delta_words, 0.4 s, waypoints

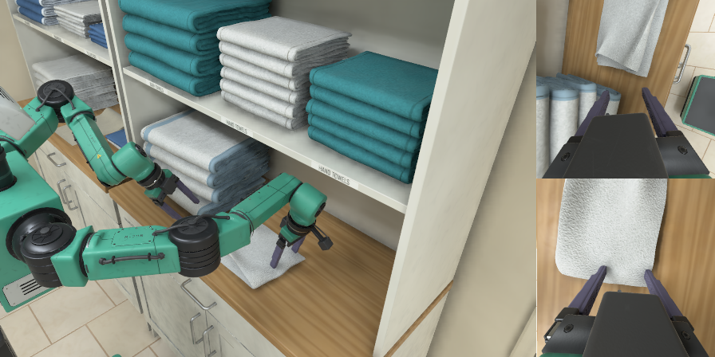R 47 779 815, -21 95 23, 72 -1 69, 70. L -220 713 926, 51 84 18, -40 42 -82, 60. Camera 810, 0 55 84, 100 0 0

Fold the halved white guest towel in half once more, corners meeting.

R right 1 down 2 tipaway 0 L right 46 down 10 near 18 tipaway 6 cw 5 tipleft 15
